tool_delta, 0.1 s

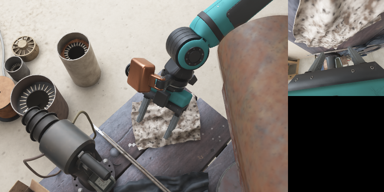R -52 904 349, -40 71 -58, 83 1 -56, 74. Camera 1555, -8 90 43, 100 9 0

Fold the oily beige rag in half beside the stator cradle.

R506503490483500483509
